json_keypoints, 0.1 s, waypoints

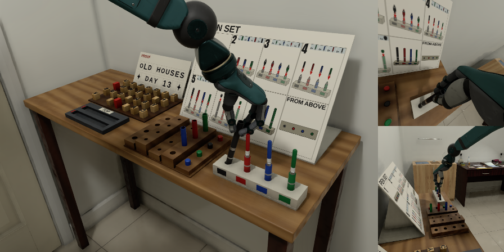R 671 -221 925, -8 19 -98, 83 -54 -17, 3, tips 15 37 124, 23 55 126, 6 55 125. Camera 322 -692 1257, 39 78 -48, 88 -48 -7
{"arm": {"points": [680.9, -243.2, 1042.2, 661.6, -214.8, 926.6, 680.5, -227.0, 922.7], "thumb": [15.2, 37.4, 124.4], "index": [23.4, 55.3, 125.6], "middle": [6.3, 55.2, 124.7]}}

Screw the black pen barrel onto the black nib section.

{"arm": {"points": [659.8, -251.0, 1039.8, 653.0, -219.1, 923.9, 668.5, -231.5, 921.3], "thumb": [18.7, 58.9, 115.8], "index": [21.3, 44.1, 121.3], "middle": [6.0, 49.4, 121.5]}}
